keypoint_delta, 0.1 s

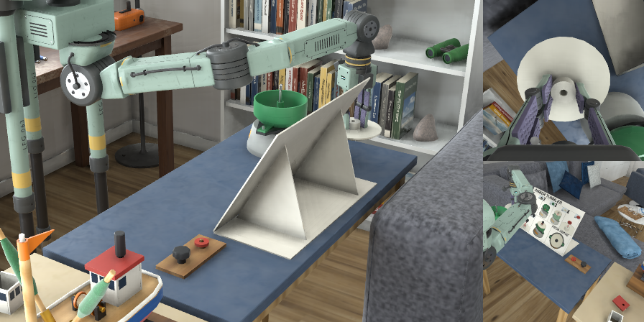R 296 759 1910, 0 100 0, -88 0 -48, 34. Base. Camera 862, 1 42 91, 100 -1 0

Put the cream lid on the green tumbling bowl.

R483451505470500484530500516 B500500500
